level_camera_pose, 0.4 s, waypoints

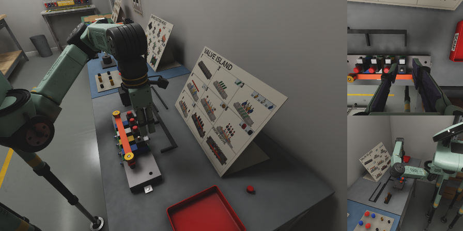R -109 362 395, 0 100 0, 41 0 -91, 34. Base. Camera 517, -4 64 77, 100 6 0
R473590349500600500541500409034 B500500500

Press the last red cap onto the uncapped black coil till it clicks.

R504591323500600500541500409034
